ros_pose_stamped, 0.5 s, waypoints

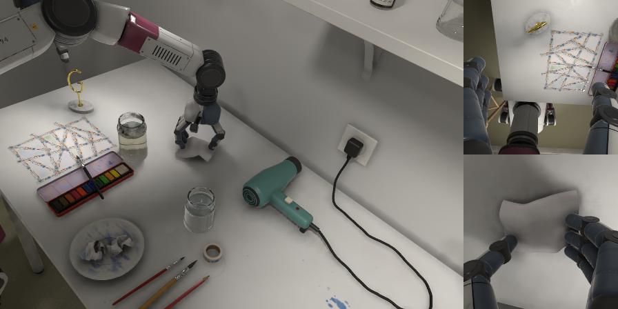R 744 -384 763, -3 4 -100, -59 80 5, 59, tips 0 -39 145, 23 38 147, 0 38 146, -23 38 146. L 527 -57 975, 0 0 -100, 0 -100 0, 126, tips 0 76 145, 23 -74 147, 0 -74 147, -23 -74 147. Camera 174 -947 1481, 58 45 -68, 69 -71 13
right_pose: {position: {x: 0.7441, y: -0.3842, z: 0.7633}, orientation: {x: 0.312, y: -0.950, z: -0.023, w: 0.009}}
right_gripper: {position: 0.0593}
right_thumb: {thumb_x: 0.0000, thumb_y: -0.0391, thumb_z: 0.1446}
right_index: {index_x: 0.0230, index_y: 0.0379, index_z: 0.1467}
right_middle: {middle_x: 0.0000, middle_y: 0.0379, middle_z: 0.1464}
right_ring: {ring_x: -0.0230, ring_y: 0.0384, ring_z: 0.1465}
left_pose: {position: {x: 0.5268, y: -0.0569, z: 0.9755}, orientation: {x: 1.000, y: 0.000, z: 0.000, w: 0.001}}
left_gripper: {position: 0.1261}
left_thumb: {thumb_x: 0.0000, thumb_y: 0.0757, thumb_z: 0.1449}
left_index: {index_x: 0.0230, index_y: -0.0741, index_z: 0.1465}
left_middle: {middle_x: 0.0000, middle_y: -0.0741, middle_z: 0.1465}
left_ring: {ring_x: -0.0230, ring_y: -0.0741, ring_z: 0.1465}

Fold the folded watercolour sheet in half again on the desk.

right_pose: {position: {x: 0.7437, y: -0.3837, z: 0.7541}, orientation: {x: 0.312, y: -0.950, z: -0.024, w: 0.010}}
right_gripper: {position: 0.0622}
right_thumb: {thumb_x: 0.0000, thumb_y: -0.0411, thumb_z: 0.1456}
right_index: {index_x: 0.0230, index_y: 0.0386, index_z: 0.1466}
right_middle: {middle_x: 0.0000, middle_y: 0.0388, middle_z: 0.1473}
right_ring: {ring_x: -0.0230, ring_y: 0.0383, ring_z: 0.1472}
left_pose: {position: {x: 0.5272, y: -0.0571, z: 0.9751}, orientation: {x: 1.000, y: 0.000, z: 0.000, w: 0.001}}
